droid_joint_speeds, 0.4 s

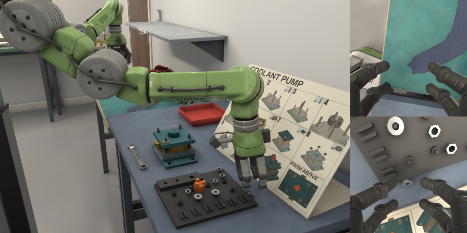R joints 10 32 8 51 150 99 56, 643 -295 45, 15 -2 -99, 12 99 0, 33, tips 18 -24 146, 18 24 147, -18 24 147, -18 -24 147. L joints 59 -12 67 57 120 147 -96, 296 560 170, 0 0 -100, 92 39 0, 55, tips 19 35 146, 18 -36 146, -18 -35 147, -18 35 146. Torso joints 844. Base. Camera 369 -899 481, 13 92 -38, 99 -14 -1

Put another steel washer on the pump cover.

[0.02, 0.41, -0.18, -0.51, 0.19, -0.24, -0.65, 0.74, 0.000, 0.000, 0.000, 0.000, 0.000, 0.000, 0.000, 0.000, 0.000, 0.000, 0.000, 0.000, 0.01, -0.01, 0.05, -0.02, -0.03, 0.04, -0.04, 0.57, 0.000, 0.000, 0.000, 0.000, 0.000, 0.000, 0.000, 0.000, 0.000, 0.000, 0.000, 0.000, -0.012, 0.000, 0.000, 0.000]
